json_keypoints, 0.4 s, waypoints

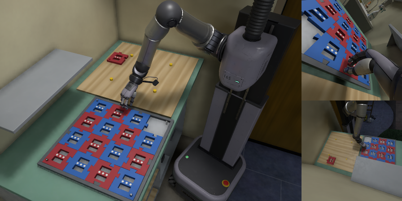R 387 -339 875, 5 -6 -100, 100 1 5, 18, tips 13 28 106, 18 60 105, 3 58 106, -8 34 54. Base. Camera 926 250 1655, -55 -47 -69, -65 76 0
{"arm": {"points": [380.7, -332.0, 994.6, 368.1, -339.4, 874.0, 406.4, -339.0, 876.0], "thumb": [13.0, 27.7, 106.3], "index": [17.6, 59.7, 105.2], "middle": [3.3, 57.6, 105.7], "ring": [-8.5, 34.1, 54.0]}, "base": [0.0, 0.0, 0.000]}

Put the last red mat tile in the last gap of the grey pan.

{"arm": {"points": [349.1, -416.7, 997.2, 335.6, -418.4, 876.4, 368.9, -436.1, 878.9], "thumb": [12.5, 27.8, 106.3], "index": [17.4, 59.4, 105.1], "middle": [3.1, 57.3, 105.6], "ring": [-8.5, 34.1, 53.4]}, "base": [0.2, 0.0, 0.000]}
